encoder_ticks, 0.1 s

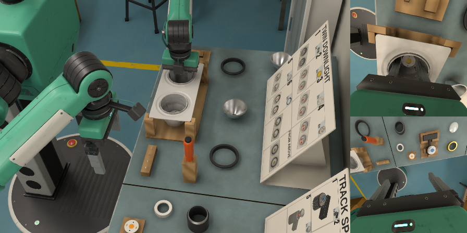R joints 116 75 -83 115 -69 115 -134, 433 -407 1118, 0 0 -100, 0 -100 0, 109. L joints 77 32 -82 114 -100 95 -9, 491 85 850, -1 0 -100, 100 0 -1, 42. Torso joints 549. Base. Camera 738 -957 1868, -18 65 -74, 98 19 -6
3364,2896,1100,3356,1262,3355,519,109,2921,2416,1110,3348,912,3127,1943,42,549,0,0,2048

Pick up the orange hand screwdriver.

3335,2873,1107,3351,1249,3336,546,75,2924,2416,1113,3348,916,3130,1944,43,559,0,0,2048
